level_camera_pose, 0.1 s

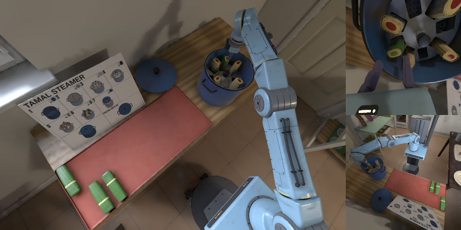R 330 617 561, 8 100 1, -20 3 -98, 46. Base. Camera 1655, 8 93 37, 100 -8 0
R583654390508600501480503402046 B500500500

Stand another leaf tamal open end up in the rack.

R583654390508600501480502402046
